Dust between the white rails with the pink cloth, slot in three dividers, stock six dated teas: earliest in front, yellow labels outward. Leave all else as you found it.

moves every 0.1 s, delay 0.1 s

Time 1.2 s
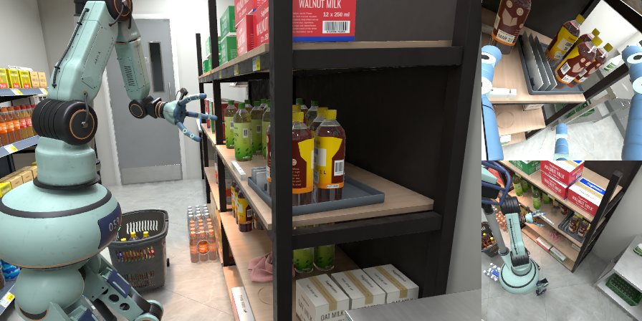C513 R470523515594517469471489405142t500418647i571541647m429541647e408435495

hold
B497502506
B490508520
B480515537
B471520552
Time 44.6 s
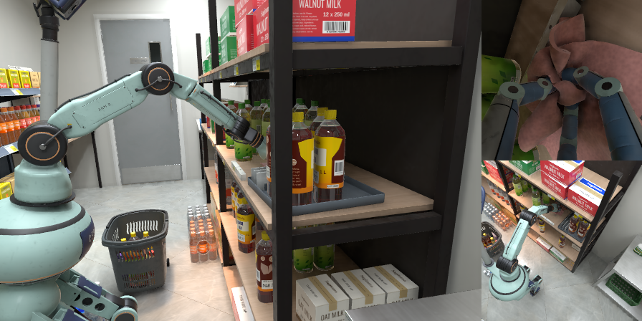C513 R546573550578560516441580488012t500489645i517498646m504512638e433488504

R455501490498500507500
R455501489498500507500
R456501489498500507500
R467502484499500506500
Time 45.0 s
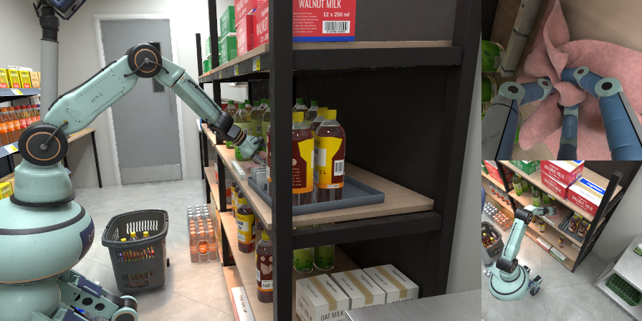C513 R527573545573567515434574486012t500489645i517498646m504512638e425475502

R482502479499500505500
R501502479500500502500
R517502484500500499500
R531502494500500496500
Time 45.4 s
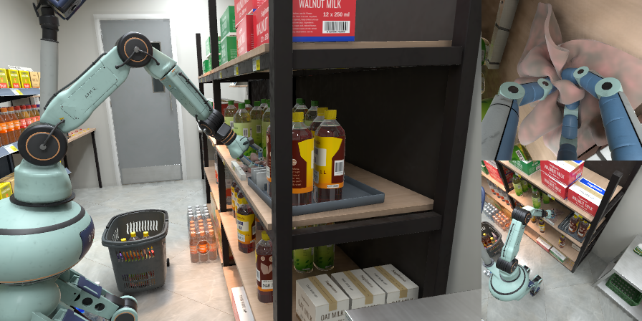C513 R518573538569571515431571486012t500489645i517498646m504513639e421469498

R540502504501500495500
R545502509502500494500
R546501510502500493500
R545501511501500493500
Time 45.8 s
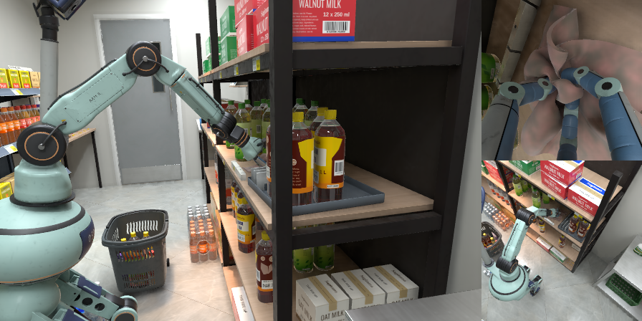C513 R534573538574566516435575487012t500489645i517498646m504512638e428477498

R544501510501500493500
R536502508501500494500
R524501506501500496500
R513500504m511479486
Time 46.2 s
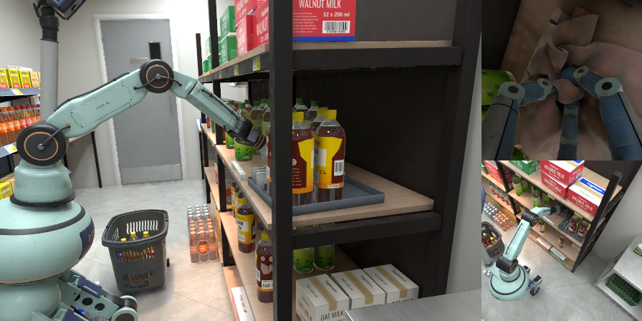C513 R551573541579559516442581488012t500489645i517498646m504512638e436489500

R506501503
hold
hold
R502497502
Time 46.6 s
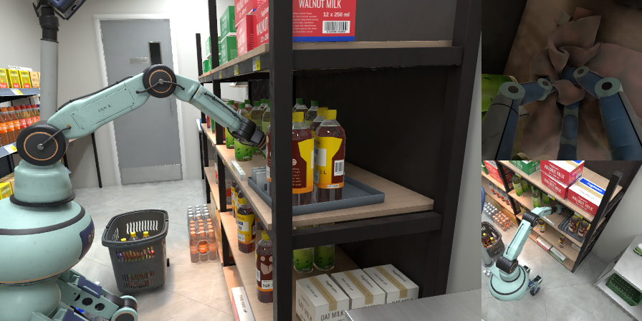C513 R554573542580558516443582489012t500489645i517498646m504512638e437492501

R501492501
R501483501
R499473501
R492467501
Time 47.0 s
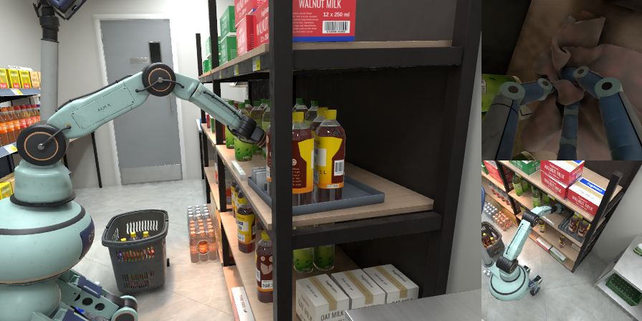C513 R555570542580558516444582489012t500489645i517498646m504512638e436490500

R483465501
R472465501
R464468500499499500500
R457473497497498500500
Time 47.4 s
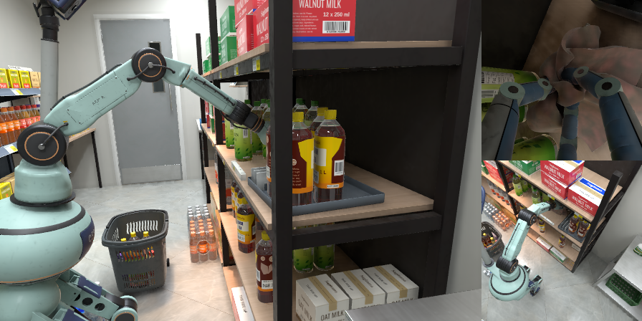C513 R548555543580557517444582489012t500489645i517498646m504512638e429478498

R452477494494497500500
R445482490490495500500
R440486487488492500500
R438489485486491500500m512479485
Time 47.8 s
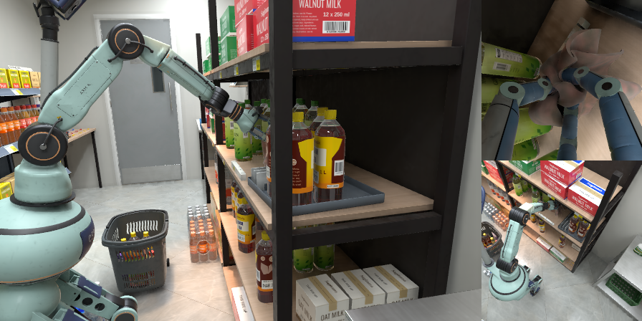C513 R527544541580558516445581479012t500489645i517499646m504512638e414461494

R438493485485491500500
R438500484484490499500
R440508484481488498500
R445523485478485498500i460487469
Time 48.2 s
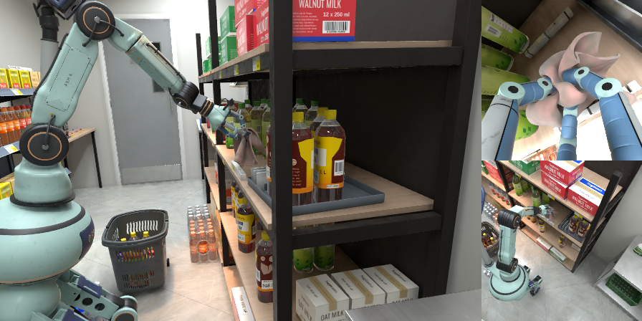C513 R500541534579560514451575455011t500489646i517499647m503512639e396448486

R454537486476483497500
R468551489476483497500
R480559492478485497500
R491563494480486498500
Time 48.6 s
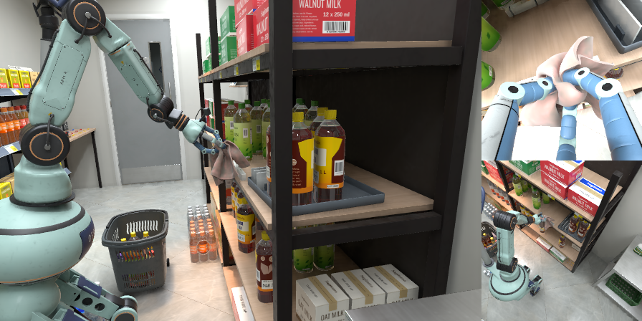C513 R480555528579560512469556423011t500488646i516500647m501512639e394447487

R498565495481487498500
R506563496482488498500m516479483
R511563497483488498500
R516560499483488499500
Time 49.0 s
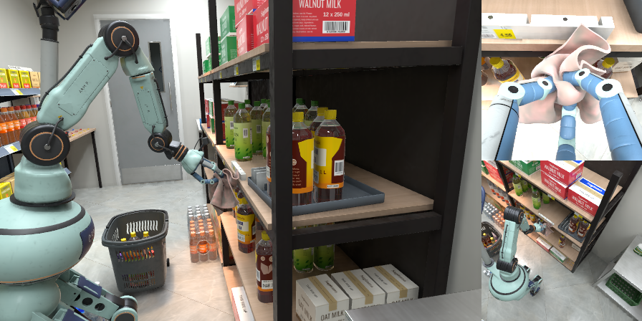C513 R479583526579561509487531406010t500488646i515501647m500511640e412463501

R521559499482488498500
R526557500481487498500
R530553501481487498500
R532548502482487499500
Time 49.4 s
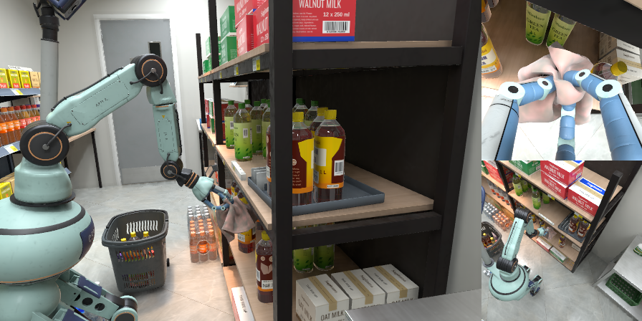C513 R488609526579561507505505400010t500488646i515502647m498511640e429486509

R532541502483487499500
R534538503483488499500
R537535504484489500500
R542535505487491501500m520480481
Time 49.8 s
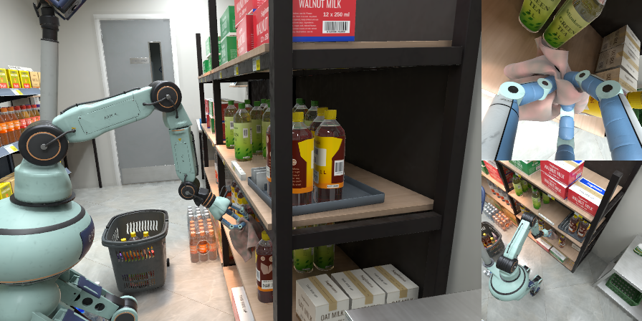C513 R502629526579562505523478405009t500488646i514503647m497511641e438506511

R546536505490493501500
R546534505493495501500
R541531505495496502500
R527531503497498504500
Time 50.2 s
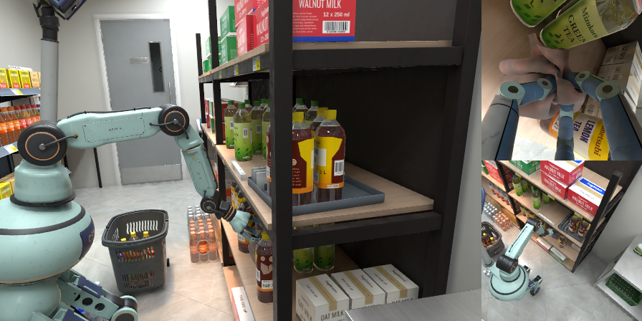C513 R521645528577564502533464413009t500488646i513504647m496510641e443526509

R513532502499499506500
R507530502500499506500
R505528501500499506500
R504526501500499505500
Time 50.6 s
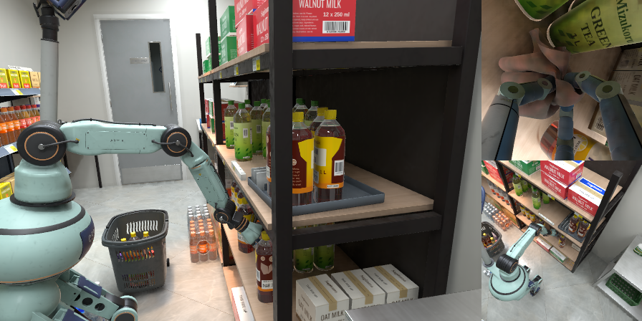C513 R529659529572569502537464414009t500488646i513504647m496510641e444542507

R503522501500499504500
R502516500500500503500
R502509500500500502500
hold
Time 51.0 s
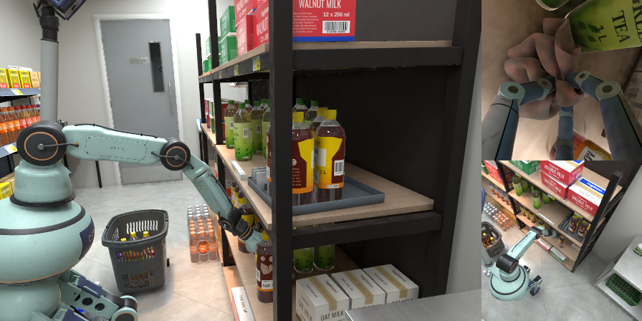C513 R530669529567574502539466414009t500488646i513504647m495510641e442553505

R500501501
R500500500500499500500
R500500500
hold
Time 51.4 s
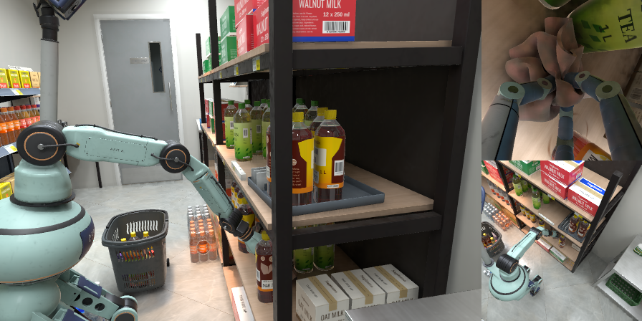C513 R530670529567574502540467414009t500488646i513504647m496510641e442554505

hold
R499497500
R498493500500500499500t500518489i472488480m512485490
R496487500t500484502i505507500m482503506
